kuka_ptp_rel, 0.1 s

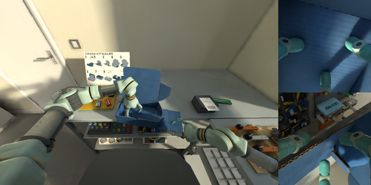R joints 0 66 -28 134 -137 42 164, 382 -204 863, 50 61 -61, 32 53 79, 50, tips 0 -33 147, 28 17 147, -28 16 147. L joints 76 19 -86 91 -138 108 70, 503 48 867, 1 -1 -100, 83 55 0, 69, tips 0 42 146, 35 -22 145, -38 -20 146. Torso joints 370. Base. Head 0 42. Camera 105 -3 1411, 74 0 -67, 0 -100 0

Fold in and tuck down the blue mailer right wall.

R: PTP_REL {A1 -0.79, A2 0.94, A3 1.22, A4 0.87, A5 1.38, A6 -0.72, A7 -5.98}
R: GRIP(55.7)
L: PTP_REL {A1 -0.01, A2 -0.01, A3 0.00, A4 -0.06, A5 0.01, A6 -0.03, A7 -0.04}
L: SET_thumb({thumb_x 0.0, thumb_y -1.1, thumb_z -0.4})
L: SET_index({index_x 0.8, index_y 1.0, index_z 0.9})
